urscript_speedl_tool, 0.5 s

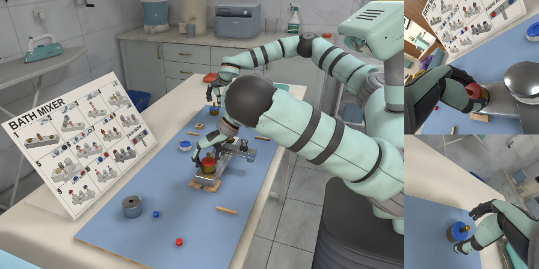R 38 519 1182, 0 100 0, -50 0 87, 61, tips 12 2 105, 20 76 106, 6 76 105. L 4 515 729, 0 100 0, 98 0 22, 33, tips 19 -17 104, 20 -62 105, 5 -63 105. Base. Camera 587, -1 50 87, 100 3 0

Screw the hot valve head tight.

speedl(in_tool([0.000, 0.000, 0.000, 0.00, 0.00, 0.00]), a=5) # right
rq_move(61) # right
set_thumb([0.000, 0.000, 0.000]) # right
set_index([0.000, 0.000, 0.000]) # right
set_middle([0.000, 0.000, 0.000]) # right
speedl(in_tool([0.000, 0.001, 0.000, -0.01, -0.01, 1.19]), a=5) # left
rq_move(222) # left
set_thumb([-0.009, 0.000, -0.001]) # left
set_index([0.000, 0.000, 0.000]) # left
set_middle([0.000, 0.000, 0.000]) # left
set_base([0.000, 0.000, -0.002])
